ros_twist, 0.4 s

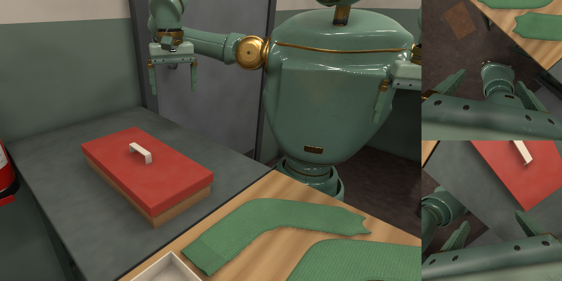R 369 -403 191, 0 0 -100, 59 -81 0, 100. L 370 162 183, 0 0 -100, 0 -100 0, 110. Base. Camera 1007 -47 414, -82 -32 -47, -36 93 0

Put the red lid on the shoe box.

right_twist: {linear: {x: -0.003, y: 0.000, z: 0.001}, angular: {x: -0.01, y: 0.00, z: 0.00}}
right_gripper: {position: 0.100}
left_twist: {linear: {x: 0.000, y: 0.000, z: 0.000}, angular: {x: 0.00, y: 0.00, z: 0.00}}
left_gripper: {position: 0.110}
cmd_vel: {linear: {x: 0.000, y: 0.000}, angular: {z: 0.000}}
